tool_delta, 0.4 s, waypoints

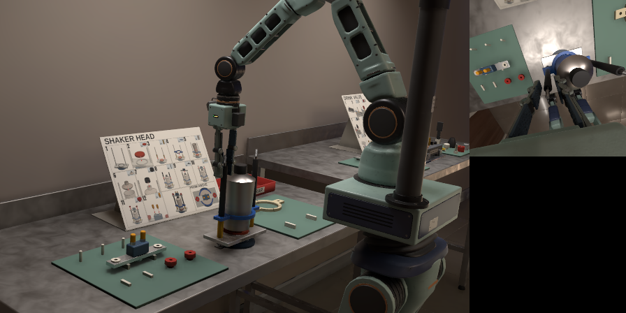R -4 391 1569, 0 100 0, 64 0 77, 34. Base. Camera 619, 1 22 98, 100 -7 0

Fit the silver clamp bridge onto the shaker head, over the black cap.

R500500478500500500499 B500500500
